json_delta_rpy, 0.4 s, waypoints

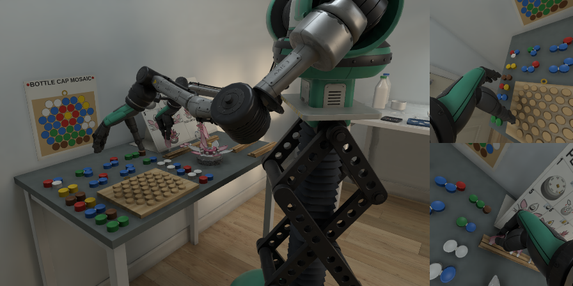R 473 -335 86, -9 7 -99, 75 -65 -11, 0, tips 15 37 125, 17 50 125, 6 43 71, -10 41 63, -22 40 57. L 549 14 166, 0 0 -100, -100 0 0, 96, tips 15 12 123, 21 -106 124, 4 -106 125, -13 -107 122, -28 -104 102. Base. Camera 279 882 476, 0 -95 -32, -100 0 1

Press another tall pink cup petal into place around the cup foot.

{"right": {"position": {"x": -15.0, "y": 7.4, "z": 31.3}, "rotation": {"roll": 0.1, "pitch": 0.2, "yaw": 3.2}, "thumb": {"thumb_x": 1.9, "thumb_y": 14.0, "thumb_z": -4.9}, "index": {"index_x": 1.2, "index_y": -7.3, "index_z": -3.1}, "middle": {"middle_x": 0.0, "middle_y": 0.1, "middle_z": -5.5}, "ring": {"ring_x": 0.0, "ring_y": 0.0, "ring_z": -4.2}, "little": {"little_x": 0.8, "little_y": 1.0, "little_z": -2.9}}, "left": {"position": {"x": -0.1, "y": 0.1, "z": 0.1}, "rotation": {"roll": 0.0, "pitch": -0.1, "yaw": 0.1}}, "base": {"forward": 0.1, "left": 0.0, "turn_left": 0.0}}
